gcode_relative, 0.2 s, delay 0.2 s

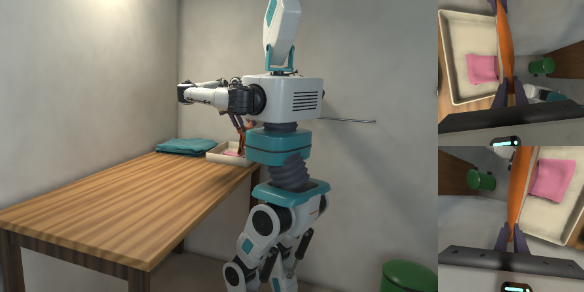R 475 -337 980, -33 -25 -91, 83 38 -41, 14. L 391 -154 980, -25 -40 -88, -83 -38 41, 16. Base. Camera -749 1109 1290, 70 -68 -23, -69 -72 4

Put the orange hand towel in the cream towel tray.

T1 G91 G1 X-1.7 Y-1.7 Z-12.9 A0.0 B0.0 C0.0 S6.8
T2 G91 G1 X-1.9 Y-1.9 Z-12.9 A0.0 B0.0 C0.0 S8.6
